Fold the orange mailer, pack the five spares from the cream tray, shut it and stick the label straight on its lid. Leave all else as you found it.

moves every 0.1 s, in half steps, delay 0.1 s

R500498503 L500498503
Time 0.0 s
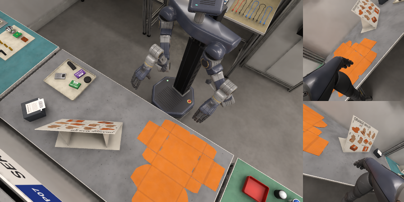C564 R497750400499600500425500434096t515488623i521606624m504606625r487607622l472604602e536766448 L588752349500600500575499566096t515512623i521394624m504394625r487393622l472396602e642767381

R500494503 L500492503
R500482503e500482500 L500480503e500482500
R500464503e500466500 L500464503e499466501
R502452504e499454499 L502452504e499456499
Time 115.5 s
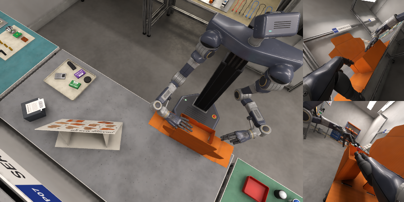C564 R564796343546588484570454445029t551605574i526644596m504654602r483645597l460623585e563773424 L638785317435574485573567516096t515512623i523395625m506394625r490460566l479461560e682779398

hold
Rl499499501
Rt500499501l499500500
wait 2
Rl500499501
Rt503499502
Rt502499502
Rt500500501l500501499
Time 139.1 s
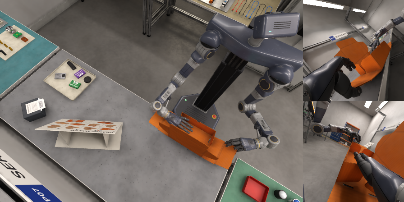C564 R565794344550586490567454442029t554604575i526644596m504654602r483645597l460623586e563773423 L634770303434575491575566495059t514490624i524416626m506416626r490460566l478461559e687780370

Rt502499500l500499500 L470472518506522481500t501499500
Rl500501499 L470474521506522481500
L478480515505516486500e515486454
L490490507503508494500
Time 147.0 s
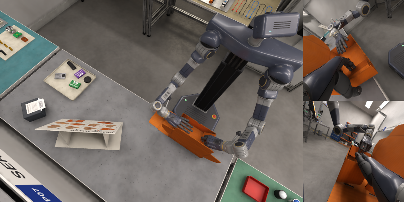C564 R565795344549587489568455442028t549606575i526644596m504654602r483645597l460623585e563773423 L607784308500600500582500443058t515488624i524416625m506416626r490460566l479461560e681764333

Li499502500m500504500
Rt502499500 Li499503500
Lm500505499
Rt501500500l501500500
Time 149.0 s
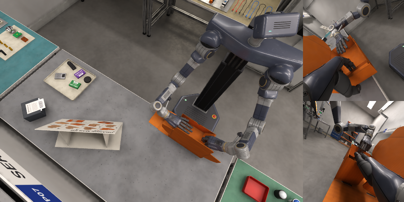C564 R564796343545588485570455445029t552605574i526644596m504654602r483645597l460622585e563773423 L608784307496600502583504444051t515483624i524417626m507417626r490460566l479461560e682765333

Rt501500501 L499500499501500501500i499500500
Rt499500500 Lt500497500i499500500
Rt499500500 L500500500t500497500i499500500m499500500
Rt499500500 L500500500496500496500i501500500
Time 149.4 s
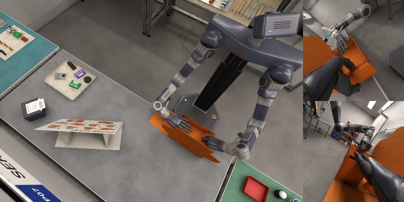C564 R564796343545588485570454445028t550606574i526644596m504654602r483645597l460623584e563773423 L608784307496600503582505444048t515479624i523416625m507416625r490460566l479461560e682765333

Rt499500500 L501500499494500492500t500498500
L501500499492500488500t500498500
Rt499500501l501500500 L500500500492500488500i499500500m501500500
Lt499498500i499500500
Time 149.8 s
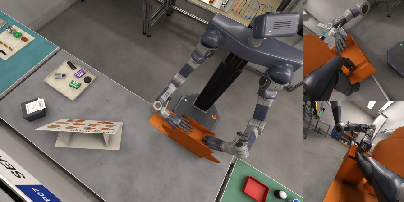C564 R564796343545588485570454445028t548606573i526644596m504654602r483645597l460623584e563773423 L608784307503600497582496444047t516477624i524415625m506415625r490460566l479461560e681763332

hold
L500502500499500499500t500498500
Rt500499501 Lt500502500m499501500
Rl499501500 Lt501496499i500504500m499504500r500500499l500500499
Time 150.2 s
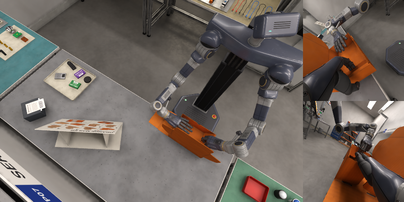C564 R564796343545588485570454445028t549606574i526644596m504654602r483645597l461623584e563773423 L608784307504600496582495443046t515475624i523414625m507415625r490460566l479461560e681763331

Lr500500498l500499498
Rl499499502
Rl500499501 Lt500497500i500503500m500504500r500500498
Rl500498502 Lt500498500i500503500l500500499
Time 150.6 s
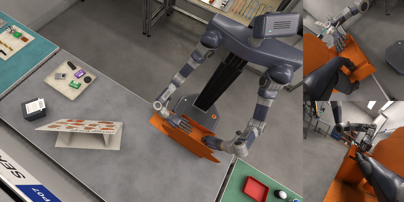C564 R564796343545588485570454445028t548606574i526644596m504654602r483645597l460623585e563773423 L608784307504600496582495443040t516471623i524416625m506416625r490460564l479460558e681763331

Rl500499502 Li500504500
Lt500498500m500504500
Li500504500
Lm500504499
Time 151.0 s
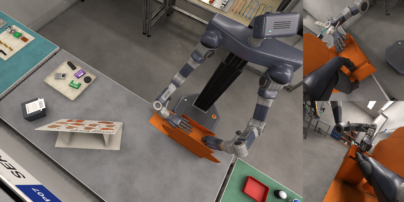C564 R564796343545588485570454445028t548606574i526644596m504654602r483645597l460622587e563773423 L608784307504600496582494443037t516469623i524418626m506418626r490460563l478460557e681763331

Rl500500499 Lt500499500i500504500m500504499
Rl500501499 Lt500499500m500505499
Li500504500
Rl499501499 Lt500499500
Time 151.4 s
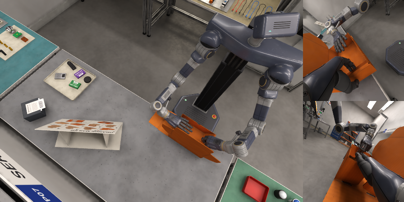C564 R564796343545588485570454445028t548606574i526644596m504654602r483645597l460623585e563773423 L608784307504600496582494443035t516468623i524419626m506419625r490460563l478460557e681763331

Rl499500499 Lt500498500i499504500
hold
Rt501499501l500500499 Lm500504499
Rl500501498 Li500504499
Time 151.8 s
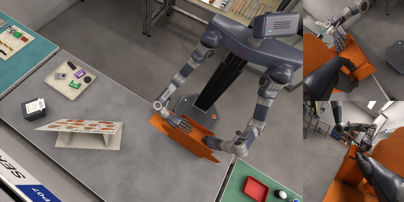C564 R564796343545588485570454445028t548606574i526644596m504654602r483645597l460622587e563773423 L608784307504600496582494443032t516466623i523420626m506420625r490460563l478460557e681763331

Rl500502497
Rt501500501l499502496 Lt500499500m500504500
Rl499502496 Li500504500
Rl499502495
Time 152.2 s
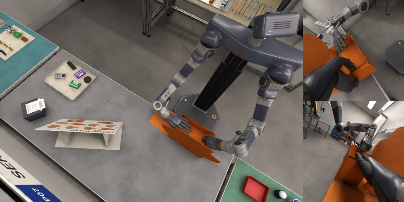C564 R564796343545588485570454445028t549606574i526644596m504654602r483645597l460621587e563773423 L608784307504600496582494443030t516466623i524421625m506421625r490460563l478460557e681763331

Rt501499501l499503494
Rt502498501l499503494 Lt499499500i500504500m500504500
Rl499503494 Lt499498499
Rl500501498 Lm500504499
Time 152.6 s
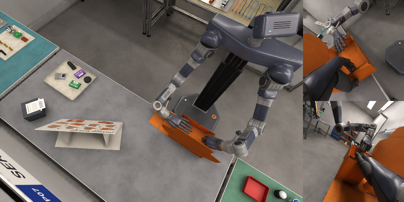C564 R564796343545588485570454445028t550605574i526644596m504654602r483645597l459625581e563773423 L608784307504600496582494443029t516466623i524422625m507422625r490460563l478460557e681763331

Rt500500501 Lm500504499
Rl500499502 Lt500499500
Rl500499502
Rt500499501l500499502
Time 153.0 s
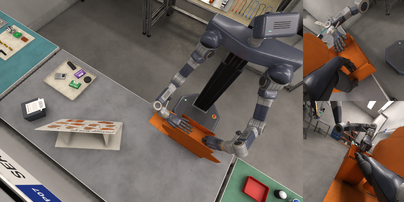C564 R564796343545588485570454445028t551606574i526644596m504654602r483645597l459625580e563773423 L608784307504600496582494443027t515465623i524423625m507423625r490460563l478460557e681763331

Rt501498501l500499502
Rt502498501l500499502 Lt500498499i499504499
Rl500499502
Rt502499501l500499502
Li500503500
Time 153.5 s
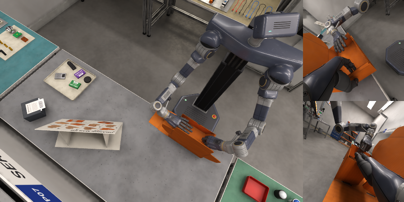C564 R564796343545588485570454445029t550605575i526644596m504654602r483645597l460624583e563773423 L608784307504600496582494443026t515465623i523424625m507423625r490460563l478460557e681763331

Rt501500500l500499502 Lt500499500
hold
hold
hold
Rl500499501
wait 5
L506498497509500514500
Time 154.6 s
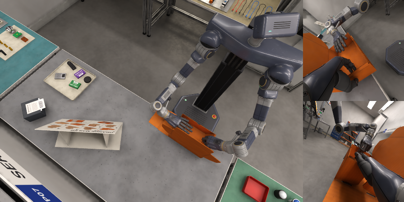C564 R564796343545588485570454445028t550606574i526644596m504654602r483645597l460622586e563773423 L608784307504600496582494443026t515465623i524424625m507423625r490460563l478460557e681763331

Rl500501500 L510498495518500525500
L511498494521500530500m500503500
L508498494521500530500t500499500
Rl500501499 L507500493521500530500
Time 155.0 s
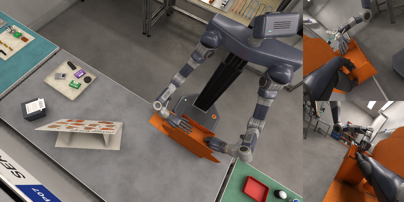C564 R564796343545588485570454445028t550606574i526644596m504654602r483645597l460623585e563773423 L609784307484598511581520444025t516464623i524424625m507424625r490460563l478460557e683767336

L505502494521500530500t500498500i500503500m499504499
Rl500499500 L507502496521498530500t500497499i500504499
Rl500499501 L508502494519498529500t500496499i500505500m500505499r500499499l501500499
Rl499500500 L504502496512500519500t500495498i499506499m500506498
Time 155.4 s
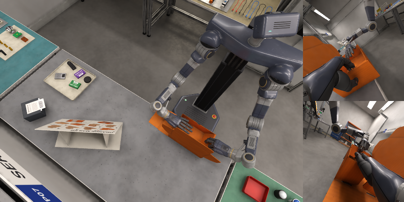C564 R564796343545588485570454445028t550606574i526644596m504654602r483645597l460623585e563773423 L609784306463589526574545450023t515462623i524424625m506424625r490460563l479460557e684769339

Rt501499501l500499500 L503500497t501495498m500507498
Rl500499500 Lt501494498i499507499m500507498r499500499l500500499
Rl500499501 Lt501493498m500507498
Rt501499501 Lt501493498i500507499m500507498
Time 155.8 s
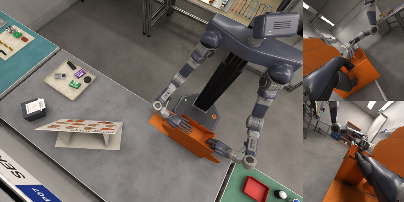C564 R564796343545588485570454445028t550606574i526644596m504654602r483645597l460623585e563773423 L609784306460588527572548450019t516460622i523426625m506426625r490459562l479460556e684769339

Lt501492497i499507498m500508498r500500499
Rl500499501 Lt501491497i499508499
Lt501490496i499508498m499508498r500499499l500499499
Lt501489496i499508499m499508498r500499499
